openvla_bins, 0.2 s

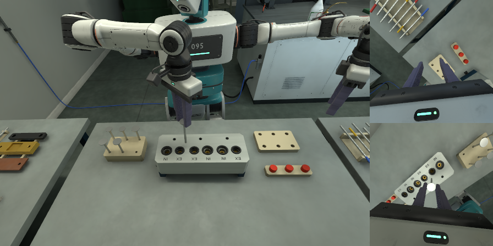R -4 -10 582, 6 70 71, -64 -52 57, 29. L 525 -60 628, 7 70 71, -56 62 -56, 55. Base. Camera 664, -7 -70 -71

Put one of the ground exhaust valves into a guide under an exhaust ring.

165 130 122 128 128 128 38 128 128 128 128 128 128 110 128 128 128
